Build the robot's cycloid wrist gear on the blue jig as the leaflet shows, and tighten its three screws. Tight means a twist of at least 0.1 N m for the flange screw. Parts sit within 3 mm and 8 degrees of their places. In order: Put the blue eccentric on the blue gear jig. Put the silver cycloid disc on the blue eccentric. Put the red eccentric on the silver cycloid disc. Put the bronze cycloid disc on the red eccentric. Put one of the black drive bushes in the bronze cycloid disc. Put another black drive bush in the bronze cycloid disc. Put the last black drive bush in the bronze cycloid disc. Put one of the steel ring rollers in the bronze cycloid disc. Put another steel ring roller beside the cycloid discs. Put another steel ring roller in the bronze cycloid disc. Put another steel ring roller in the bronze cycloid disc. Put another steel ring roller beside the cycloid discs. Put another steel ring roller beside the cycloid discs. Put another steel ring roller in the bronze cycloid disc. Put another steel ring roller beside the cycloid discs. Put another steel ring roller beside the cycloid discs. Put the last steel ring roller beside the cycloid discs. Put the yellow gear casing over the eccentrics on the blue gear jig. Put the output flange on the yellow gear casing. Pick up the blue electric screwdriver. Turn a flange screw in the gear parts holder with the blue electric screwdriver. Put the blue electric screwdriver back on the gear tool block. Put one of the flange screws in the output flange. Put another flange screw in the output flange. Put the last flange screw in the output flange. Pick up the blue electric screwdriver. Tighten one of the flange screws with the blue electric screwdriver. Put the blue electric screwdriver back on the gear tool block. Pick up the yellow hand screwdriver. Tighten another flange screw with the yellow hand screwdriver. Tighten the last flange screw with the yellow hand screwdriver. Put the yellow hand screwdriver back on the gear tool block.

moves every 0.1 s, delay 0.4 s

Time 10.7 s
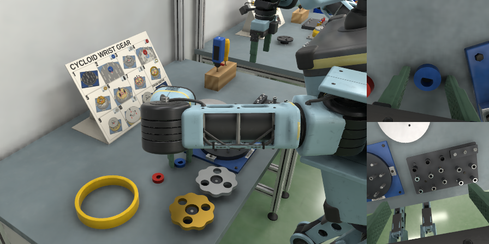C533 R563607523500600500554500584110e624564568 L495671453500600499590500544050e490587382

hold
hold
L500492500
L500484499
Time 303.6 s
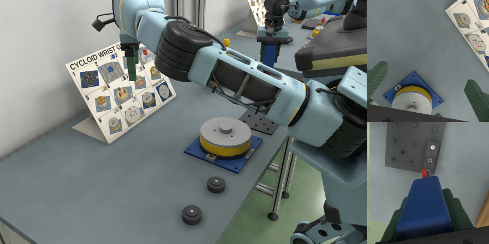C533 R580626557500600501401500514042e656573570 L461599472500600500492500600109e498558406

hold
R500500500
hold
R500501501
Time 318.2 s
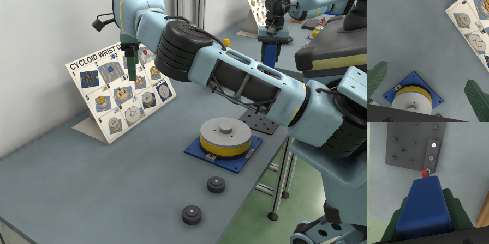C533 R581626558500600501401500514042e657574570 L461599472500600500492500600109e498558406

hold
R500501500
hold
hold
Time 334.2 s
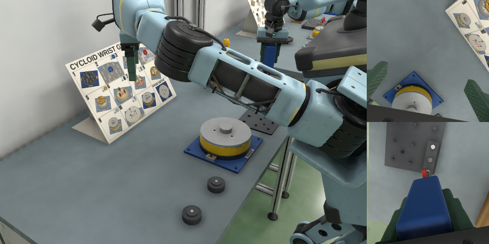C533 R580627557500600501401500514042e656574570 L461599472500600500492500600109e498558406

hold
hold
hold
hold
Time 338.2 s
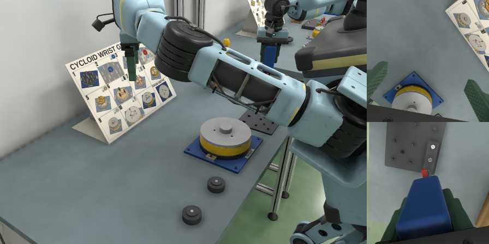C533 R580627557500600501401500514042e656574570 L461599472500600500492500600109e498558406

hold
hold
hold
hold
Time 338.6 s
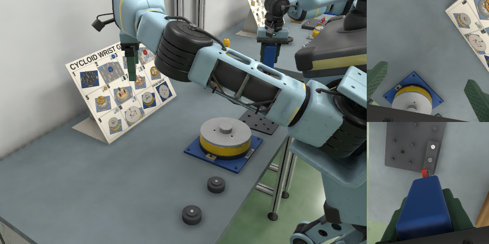C533 R580627557500600501401500514042e656574570 L461599472500600500492500600109e498558406

hold
hold
hold
hold
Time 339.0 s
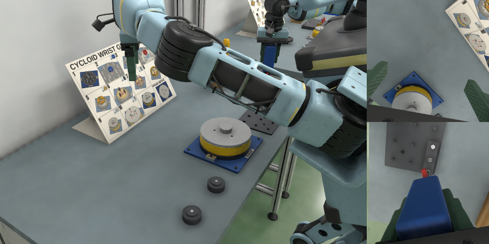C533 R580627557500600501401500514042e656574570 L461599472500600500492500600109e498558406

hold
hold
hold
hold
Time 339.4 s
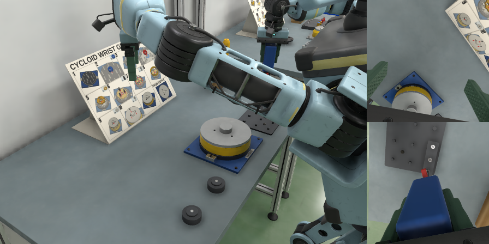C533 R580627557500600501401500514042e656574570 L461599472500600500492500600109e498558406

hold
hold
hold
hold
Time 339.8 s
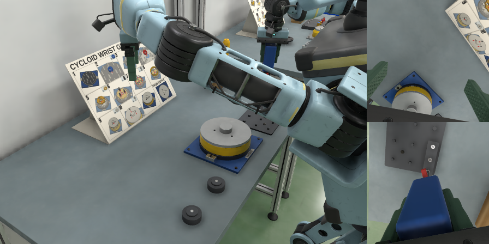C533 R580627557500600501401500514042e656574570 L461599472500600500492500600109e498558406

hold
hold
hold
hold
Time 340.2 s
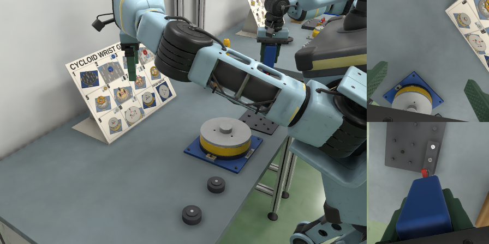C533 R580627557500600501401500514042e656574570 L461599472500600500492500600109e498558406

hold
hold
hold
hold
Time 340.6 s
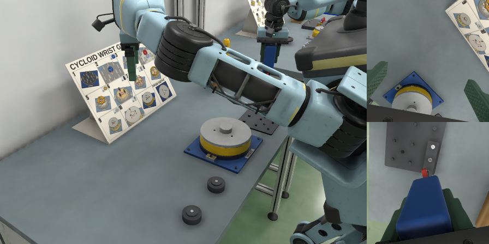C533 R580627557500600501401500514042e656574570 L461599472500600500492500600109e498558406

hold
hold
hold
hold
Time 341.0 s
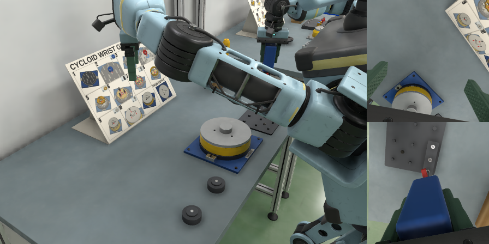C533 R580627557500600501401500514042e656574570 L461599472500600500492500600109e498558406

hold
hold
hold
hold
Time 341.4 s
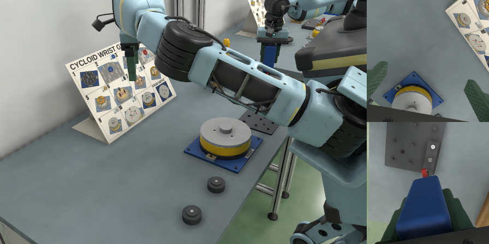C533 R580627557500600501401500514042e656574570 L461599472500600500492500600109e498558406

hold
hold
hold
hold
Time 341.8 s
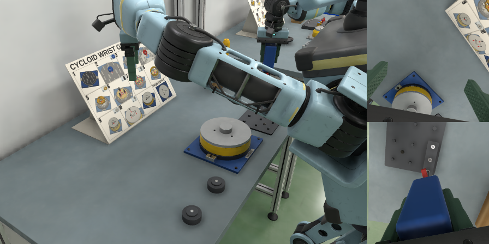C533 R580627557500600501401500514042e656574570 L461599472500600500492500600109e498558406

hold
hold
hold
hold
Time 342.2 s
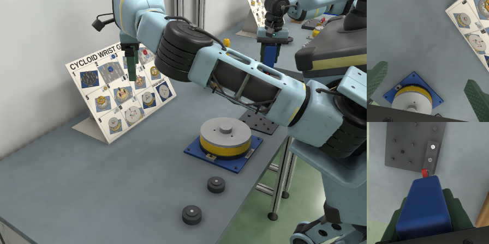C533 R580627557500600501401500514042e656574570 L461599472500600500492500600109e498558406

hold
hold
hold
hold
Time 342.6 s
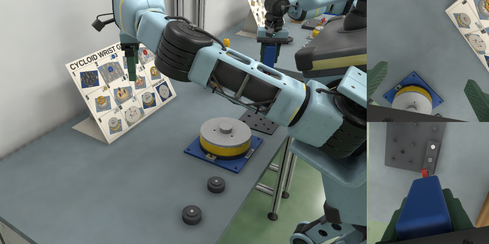C533 R580627557500600501401500514042e656574570 L461599472500600500492500600109e498558406

hold
hold
hold
hold
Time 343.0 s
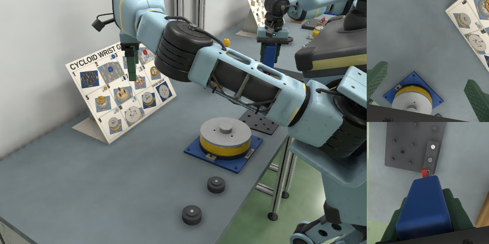C533 R580627557500600501401500514042e656574570 L461599472500600500492500600109e498558406

hold
hold
hold
hold
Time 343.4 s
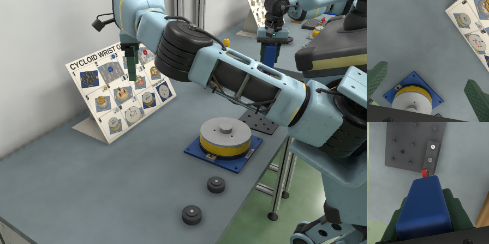C533 R580627557500600501401500514042e656574570 L461599472500600500492500600109e498558406

hold
hold
hold
hold
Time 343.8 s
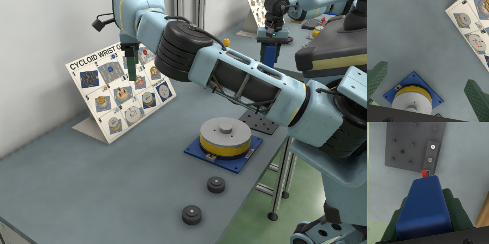C533 R580627557500600501401500514042e656574570 L461599472500600500492500600109e498558406

R500500500500496500500
R500500500500490500500
R500501500500485500500
R500501500500483500500
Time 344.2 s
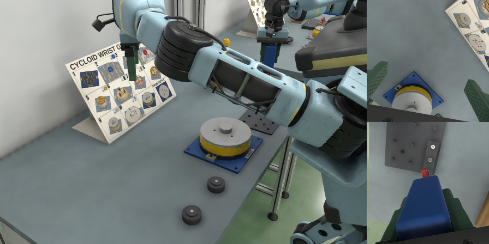C533 R580627557500600501401500514042e656574570 L461599472500600500492500600109e498558406

R500501500500482500500
R500500500500482500500
R501501500500482500500
R500501500500481500500
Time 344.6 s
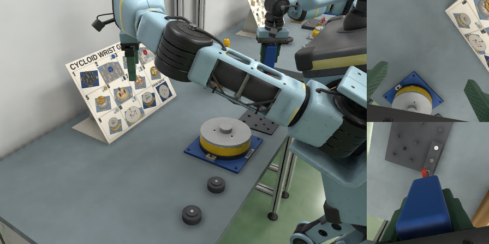C533 R580627557500600501400500494042e656575570 L461599472500600500492500600109e498558406

R500501500500481500500
R500501500500482500500
R500500500500482500500
R500501502499482500500
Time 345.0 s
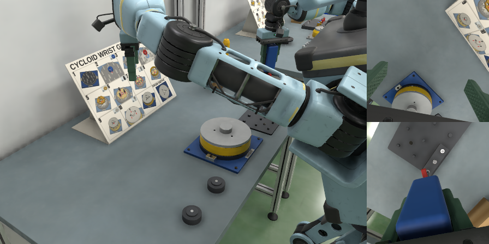C533 R580627557500600501406500467042e656575570 L461599472500600500492500600109e498558406

R500501502499482500500
R500501500500482500500
R500500499501482500500
R500500500500483500500
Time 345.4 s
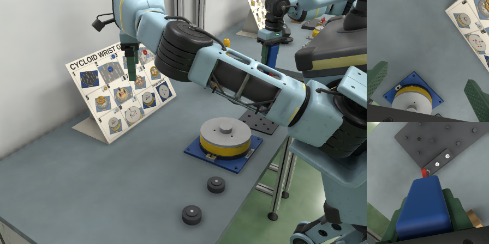C533 R580627557500600501418500442042e656576570 L461599472500600500492500600109e498558406

R500501500500486500500
R500501500500489500500
R499501500500493499500
hold
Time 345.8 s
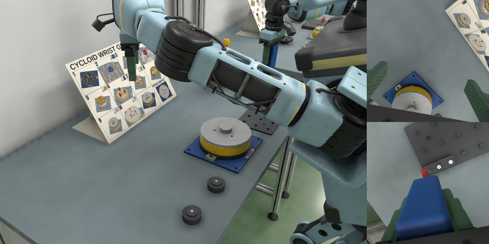C533 R580627557500600501437500422042e656576570 L461599472500600500492500600109e498558406

R500500500500500500500
hold
hold
hold
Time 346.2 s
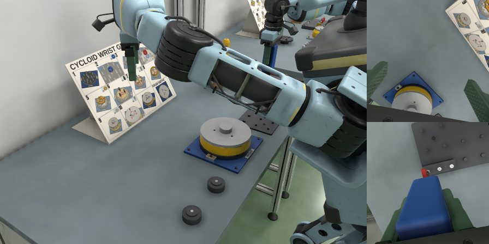C533 R580627557501600501446501416042e656576570 L461599472500600500492500600109e498558406

R500499500
R500498500
R500497501
R500495501
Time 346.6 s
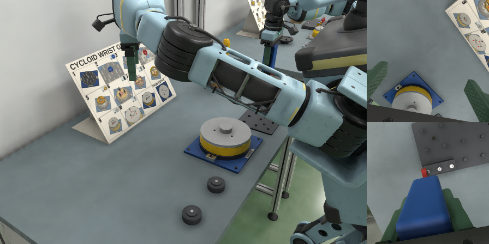C533 R580627557500600501446501416042e656577570 L461599472500600500492500600109e498558406

R500495500
R500496500
R499496500
R499496500
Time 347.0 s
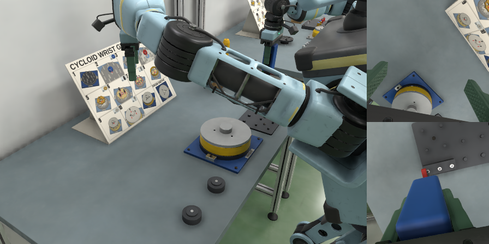C533 R580626558500600501446501416042e656576570 L461599472500600500492500600109e498558406

hold
hold
hold
R500501500
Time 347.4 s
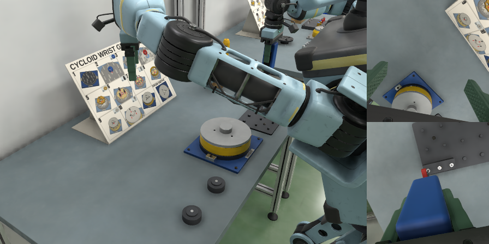C533 R580624558500600501446501416042e656576570 L461599472500600500492500600109e498558406

R501503500
R501504500
R500504500
R500504500
R500504500
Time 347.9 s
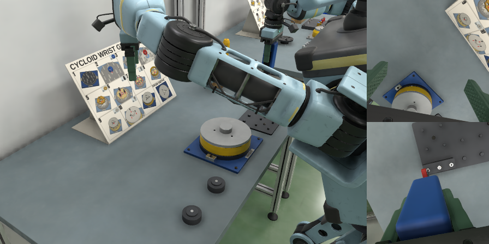C533 R580625558500600501446501416042e656576570 L461599472500600500492500600109e498558406

R501505500
hold
hold
hold
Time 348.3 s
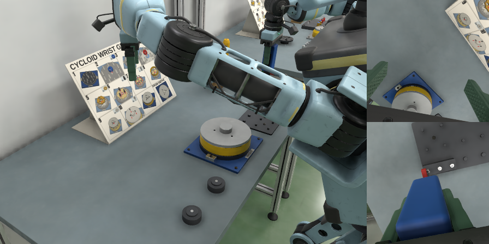C533 R580627558500600501446501416042e656577570 L461599472500600500492500600109e498558406

R500504500
hold
hold
hold
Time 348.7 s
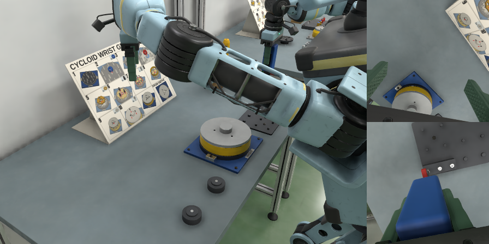C533 R580627558500600501446501416042e656577570 L461599472500600500492500600109e498558406

hold
hold
hold
hold
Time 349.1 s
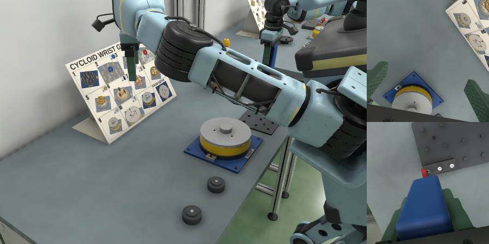C533 R580627557500600501446501416042e656577570 L461599472500600500492500600109e498558406

hold
hold
hold
hold
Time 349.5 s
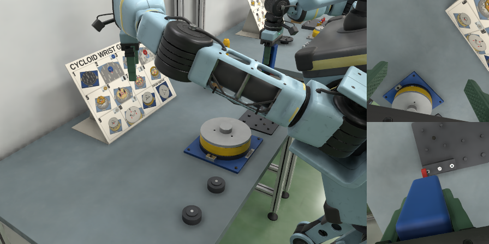C533 R580627557500600501446501416042e656577570 L461599472500600500492500600109e498558406

hold
hold
hold
hold
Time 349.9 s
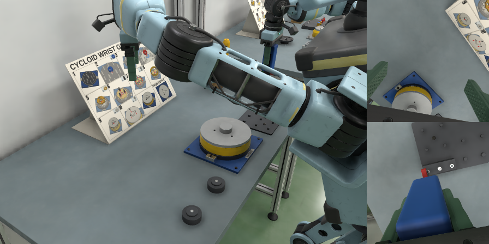C533 R580627557500600501446501416042e656577570 L461599472500600500492500600109e498558406

hold
hold
hold
hold
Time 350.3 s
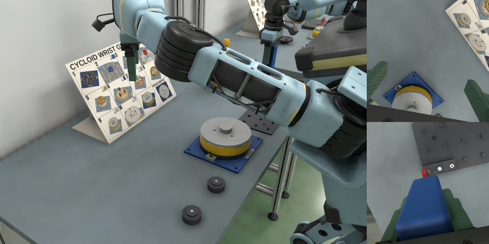C533 R580627557500600501446501416042e656577570 L461599472500600500492500600109e498558406

hold
hold
hold
hold
